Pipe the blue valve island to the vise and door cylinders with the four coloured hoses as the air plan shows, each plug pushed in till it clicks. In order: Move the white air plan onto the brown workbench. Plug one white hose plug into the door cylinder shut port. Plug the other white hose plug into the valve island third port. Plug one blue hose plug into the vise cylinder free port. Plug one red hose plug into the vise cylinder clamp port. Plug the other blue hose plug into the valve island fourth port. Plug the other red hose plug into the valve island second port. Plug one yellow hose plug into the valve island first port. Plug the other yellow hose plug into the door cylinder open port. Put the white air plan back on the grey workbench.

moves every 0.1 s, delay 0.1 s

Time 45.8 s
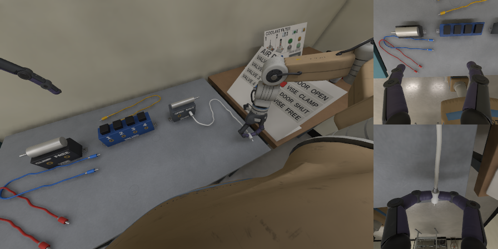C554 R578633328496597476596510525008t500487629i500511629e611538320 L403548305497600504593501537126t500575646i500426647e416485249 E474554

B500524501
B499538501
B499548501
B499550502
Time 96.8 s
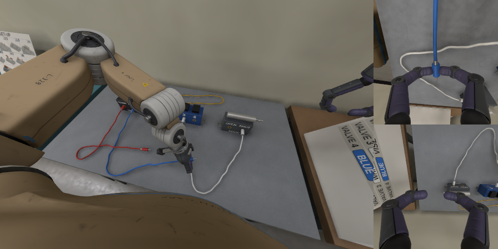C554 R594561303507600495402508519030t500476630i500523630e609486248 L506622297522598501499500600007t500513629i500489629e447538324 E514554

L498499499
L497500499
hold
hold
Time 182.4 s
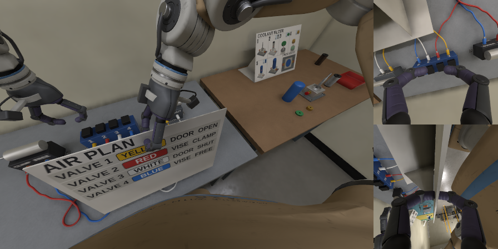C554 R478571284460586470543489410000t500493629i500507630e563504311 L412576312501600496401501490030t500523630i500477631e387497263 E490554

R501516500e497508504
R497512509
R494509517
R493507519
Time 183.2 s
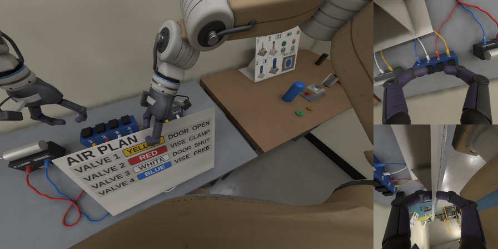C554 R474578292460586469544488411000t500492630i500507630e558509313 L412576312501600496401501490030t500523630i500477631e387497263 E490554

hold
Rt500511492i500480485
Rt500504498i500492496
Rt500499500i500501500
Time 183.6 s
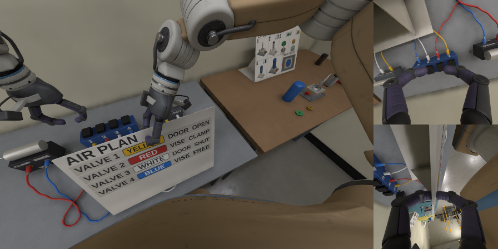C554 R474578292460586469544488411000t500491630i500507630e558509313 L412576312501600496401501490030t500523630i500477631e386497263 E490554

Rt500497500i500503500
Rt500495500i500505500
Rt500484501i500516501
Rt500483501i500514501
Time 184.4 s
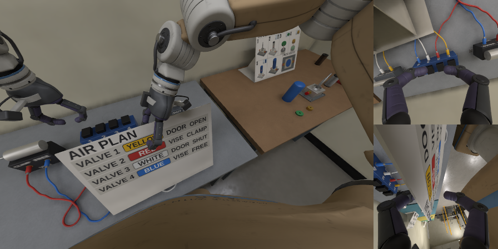C554 R474578292460586470544489411037t500469631i500523630e559509313 L412576312501600496401501490030t500523630i500477631e387497263 E490554

Rt500503498
Rt500504498
Rt500505499
Rt500505499
Rt500505500
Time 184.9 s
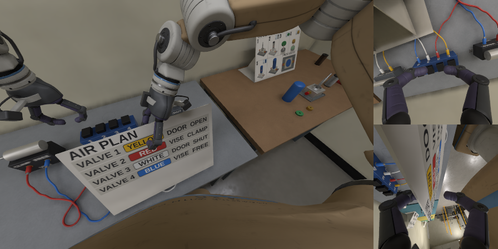C554 R474578292460586470544489411033t500474629i500523630e559509313 L412576312501600496401501490030t500523630i500477631e387497263 E490554

hold
Rt500503500
Rt500502500
R502498499
Rt500501501
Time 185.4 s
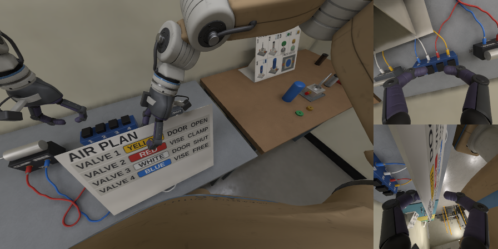C554 R474578292460586470544489411029t500477630i500523630e559509313 L412576312501600496401501490030t500523630i500477631e387497263 E490554

R502498499
R502497500
R505491502t500499500
R508484506
R513475510
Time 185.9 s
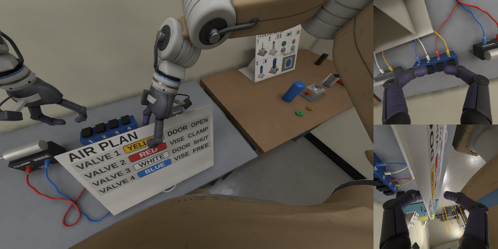C554 R476575294460586470544489411030t500476631i500523630e560507312 L412576312502600496401501490030t500523630i500477631e387497263 E490554

R516467510
R513460495
R509456478500500500500
R507465470
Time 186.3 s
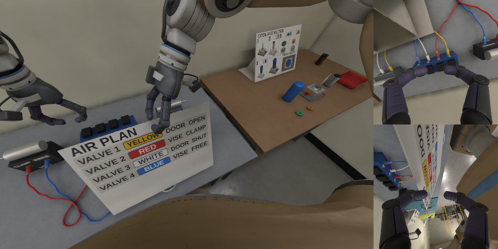C554 R480561294459586470543489411030t500476630i500523630e566499308 L412576312501600496401501490030t500523630i500477631e386497262 E490554

R506477472
R504488482
R502496493
hold
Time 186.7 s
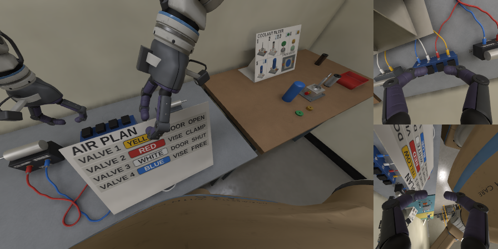C554 R482553285460587470543489410030t500476630i500523630e568496307 L411576313502600496401501490030t500523630i500477631e386497263 E490554

hold
hold
hold
R503499499
R504499499
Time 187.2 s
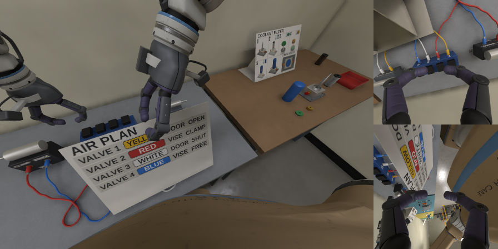C554 R482553285460586470544489411030t500476630i500523630e568497307 L411576312501600496401501490030t500523630i500477631e386497263 E490554

hold
hold
hold
hold
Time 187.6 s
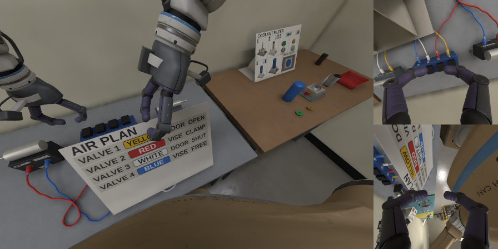C554 R482553285460586470544489411030t500476630i500523630e569497307 L411576312501600496401501490030t500523630i500477631e386497263 E490554

hold
hold
hold
hold
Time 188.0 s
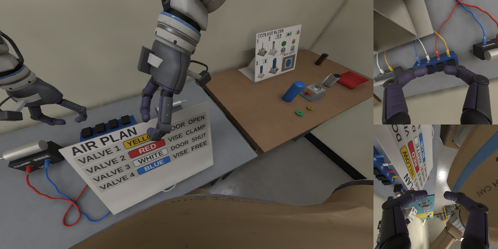C554 R482553285460586470544489411030t500476630i500523630e569497307 L411576312501600496401501490030t500523630i500477631e386497263 E490554

hold
hold
hold
hold
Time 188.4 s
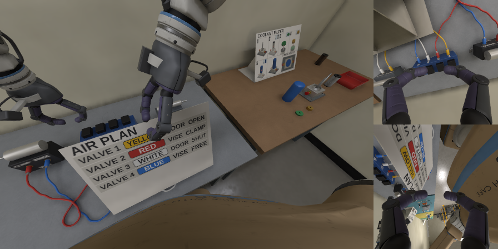C554 R482553285460586470544489411030t500476630i500523630e569497307 L411576312501600496401501490030t500523630i500477631e386497263 E490554

done
